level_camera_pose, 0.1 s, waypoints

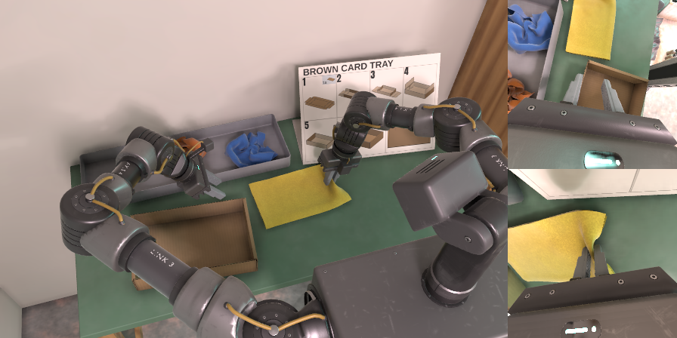R 202 1186 868, -20 98 -6, 93 21 31, 9. L -115 1045 743, 55 82 15, 26 0 -96, 36. Base. Camera 1203, -2 79 61, 100 2 0
R551797467480598494593521531009 L471761436555582515526500404036 B500500500

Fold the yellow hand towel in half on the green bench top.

R550795466480598493593521531006 L471761436555582515526499404036
